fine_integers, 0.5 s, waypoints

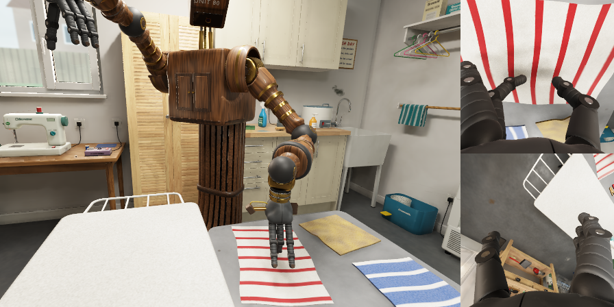R 676 14 1334, 0 0 -100, 0 100 0, 126, tips 0 -75 145, 23 74 147, 0 74 147, -23 74 147. L 420 505 789, 0 -1 -100, -87 -49 1, 43, tips 0 35 144, 23 -99 133, 0 -26 145, -23 -99 133. Camera 1038 668 1220, -86 -45 -24, -47 88 3
67597,1441,133433,-8,-31411,4,12610,0,-7531,14509,2303,7362,14674,0,7362,14674,-2303,7362,14674,41953,50456,78945,27062,-15821,-23,4271,0,3474,14412,2303,-9874,13260,0,-2567,14463,-2303,-9873,13261

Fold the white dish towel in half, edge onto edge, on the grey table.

67596,1447,133431,-8,-31413,2,12610,0,-7528,14510,2303,7360,14675,0,7360,14675,-2303,7360,14675,41991,50511,76397,27069,-15833,-21,5834,0,3897,14455,2303,-10340,12805,0,-3676,14594,-2303,-10339,12806
